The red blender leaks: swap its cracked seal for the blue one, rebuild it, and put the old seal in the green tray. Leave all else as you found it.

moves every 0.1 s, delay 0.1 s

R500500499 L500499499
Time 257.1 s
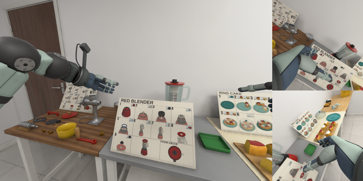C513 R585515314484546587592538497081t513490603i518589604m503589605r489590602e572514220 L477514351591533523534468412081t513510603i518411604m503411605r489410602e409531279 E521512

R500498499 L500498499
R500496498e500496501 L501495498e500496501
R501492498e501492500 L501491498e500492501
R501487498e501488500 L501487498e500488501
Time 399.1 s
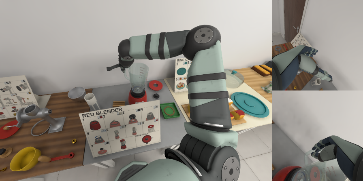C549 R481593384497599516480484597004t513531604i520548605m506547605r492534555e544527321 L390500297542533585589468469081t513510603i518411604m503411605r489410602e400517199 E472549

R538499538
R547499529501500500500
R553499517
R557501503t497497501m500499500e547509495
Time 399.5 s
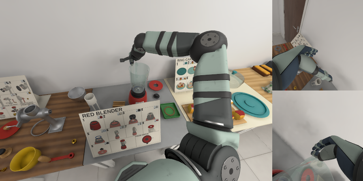C549 R499592397497599516480483597001t515535603i520548605m506549606r492534555e556530322 L390500297542533584589468468081t513510603i518411604m503411605r489410602e400517198 E472549

R557501488t496495501
R552501475
R541500463t498493501
R531499456t500498500
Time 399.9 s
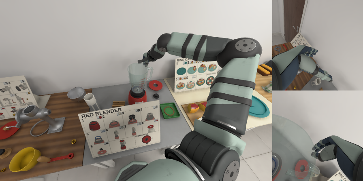C549 R519592389496599517480483596004t512532604i520548605m506548606r492534555e577533315 L390499297542533584589468468081t513510603i518411604m503411605r489410602e399517198 E472549

R519501450
R507501447t501499501
R494500447
R482500450e491484497
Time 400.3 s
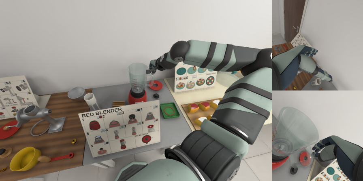C549 R523593368496599517480483596004t512531604i520548605m506548606r492534555e588535308 L390499297542534584589468468081t513510603i518411604m503411605r489410602e399517199 E472549

R469499456t501498501e472473503
R459499464
R451499476
R447499488t500500499
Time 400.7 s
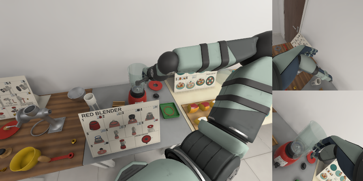C549 R508593354497599517480483597004t513530605i520548605m505545605r492534555e571522310 L390499297542533585589468468081t513510603i518411604m503411605r489410602e399517199 E472549

R445500503t500501499
R448501516
R455501528
R465499537i500502501
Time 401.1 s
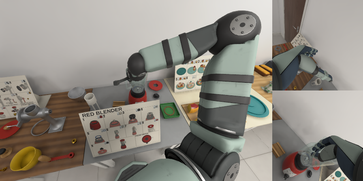C549 R486593359498599516480483597004t513531604i520547605m505547605r492534555e549518314 L389500297542533585589468469081t513510603i518411604m503411605r489410602e400517199 E472549

R477498545
R489498550m500502500e488518516
R503500552
R516500551
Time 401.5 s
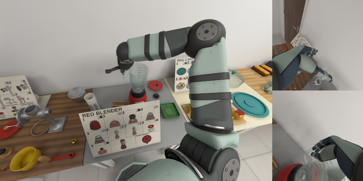C549 R480593380497599516480484597004t513531604i520548606m505547605r492534555e543524320 L390500297542533585589468468081t513510603i518411604m503411605r489410602e400517199 E472549

R529500546
R539500538m500502501
R547499526
R552499515
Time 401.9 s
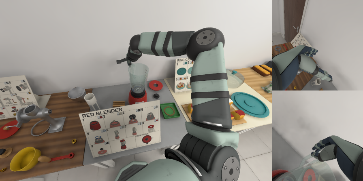C549 R494592396497599516480483597002t515534604i520548606m505549605r492534555e552528321 L390500297542533584589468468081t513510603i518411604m503411605r489410602e400517198 E472549

R556500500t497497501m500499500
R555501489t496495502m500499500
R543501481t497493502
R529500480t498494501e532507490
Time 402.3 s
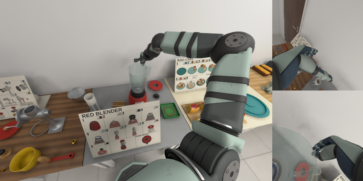C549 R514593394497599516480483597004t512531605i520548606m505548605r492534555e570530317 L390499297542533584589468468081t513510603i518411604m503411605r489410602e399517198 E472549

R517499484t500499500e522506493
R511500487t501499500
R510500487
R510500485
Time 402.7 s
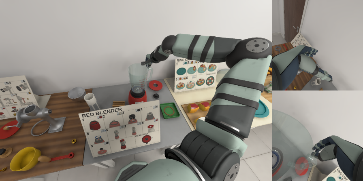C549 R520593388497599516480483597003t513533604i520548606m505548605r492534555e579531314 L390500297542533584589468469081t513510603i518411604m503411605r489410602e400517199 E472549

R510500483
R509500484t499496501
R506500490
R502499496t498491502
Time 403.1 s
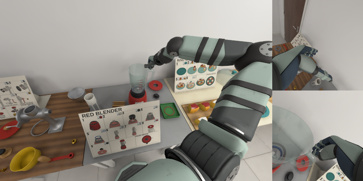C549 R523592384496599517480483596000t514537603i520548606m505548605r492534555e583532311 L390499297542533584589468468081t513510603i518411604m503411605r489410602e399517199 E472549

R498490503t497489503
R496479507t497488503
R496471506t498492502
R498472502t500501500
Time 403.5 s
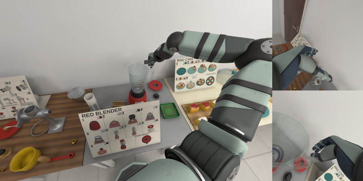C549 R522585386497599516480484597009t512527605i520548606m505548605r492534555e580529311 L390499297542533585589468468081t513510603i518411604m503411605r489410602e399517199 E472549

R499482500t501504499
hold
hold
hold
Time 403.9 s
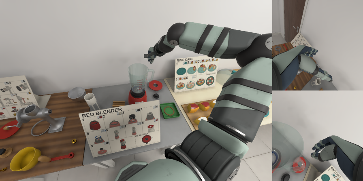C549 R522581386497599516480483597005t512530605i520548606m505548605r492534555e579527310 L390500297542533585589468468081t513510603i518411604m503411605r489410602e399517199 E472549

hold
hold
R498487497504499501500t500498500i500502500m500502500
R494476495509498502500t500495500i500505500m500505500
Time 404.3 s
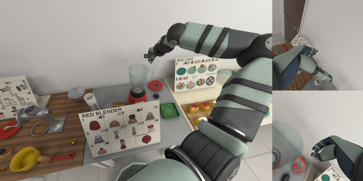C549 R521579386496598518480481596006t512530605i520549606m505548605r492534555e579527309 L390500297542533584589468468081t513510603i518411604m503411605r489410602e399517199 E472549

R486474491513496503500t500492500i500508500m500509500
R477478488516495504500t500490500i500510500m500511500
R467485485517494504500t500489500i500511500m500511500e497499501
R458493483516494504500t500488500i500511500m500511500e488497506
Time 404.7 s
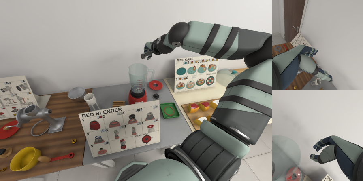C549 R511570383489592539475460588027t512520605i520559606m505560605r492534555e581526308 L390499297542533585589468468081t513510603i518411604m503411605r489410602e399517199 E472549

R453502482513493504500t500488500i500511500m500511500
R451507481510493503500t500488500i500511500m500511500
R451511481508493503500t500488500i500512500m500511500
R451514481506493502500t500488500i500511500m500511500
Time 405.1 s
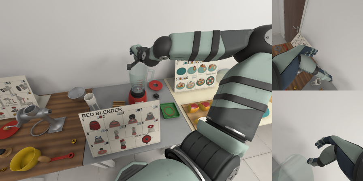C549 R491572376481584552469445578056t512505605i520574606m505574606r492534555e569522311 L390500297542533584589468469081t513510603i518411604m503411605r489410602e400517199 E472549

R452517482503493501500t501489500i500511500m500511500
R453518482501493501500
R454519483499493500500
R455521484497494499500t500499500e457505509
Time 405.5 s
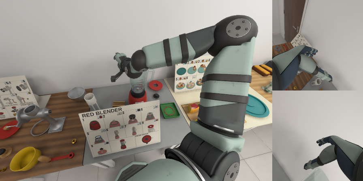C549 R470580369475582551462443573077t513495605i520585606m505584606r492534555e550519315 L390499297542533585589468468081t513510603i518411604m503411605r489410602e400517199 E472549

R455522484495494498500e457509509
R455523484494494497500
R456524485493494496500
R457525485491494495500
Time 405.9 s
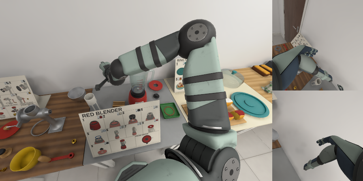C549 R450590362475587542453451574078t513494605i520585606m505584606r492534555e532523317 L390500297542533585589468468081t513510603i518411604m503411605r489410602e400517199 E472549

R457526486489493493500
R459527487488493492500
R463526488487494491500
R467525490486495490500
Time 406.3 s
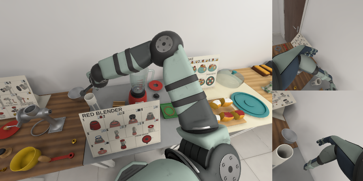C549 R433602356483596523441471576078t513494605i520585606m505584606r492534555e516530317 L390500297542533585589468468081t513510603i518411604m503411605r489410602e400517199 E472549

R473524492486496490500
R479523494487496490500
R488518497489497491500
R495513498492498494500
